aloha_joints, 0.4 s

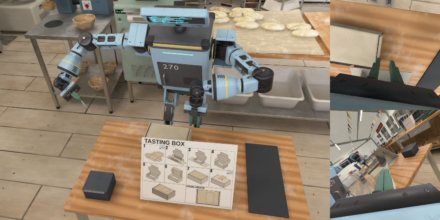R joints 68 92 -88 75 21 82 -104, 387 -529 202, 54 84 0, 77 -49 -42, 0. L joints 111 40 -97 121 80 -82 79, 426 145 162, 14 0 -99, 4 100 0, 26. Torso joints 460. Base. Camera 1493 292 1164, -74 -21 -64, -24 97 -4
[1.945, 0.698, -1.699, 2.107, 1.397, -1.439, 1.381, 0.23, 1.187, 1.610, -1.543, 1.315, 0.359, 1.424, -1.813, 0.00, 0.460, 0.000, 0.000, 0.000]

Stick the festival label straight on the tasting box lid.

[1.944, 0.704, -1.699, 2.131, 1.392, -1.444, 1.408, 0.23, 1.197, 1.604, -1.461, 1.642, 0.276, 1.174, -1.808, 0.00, 0.460, 0.000, 0.000, 0.000]
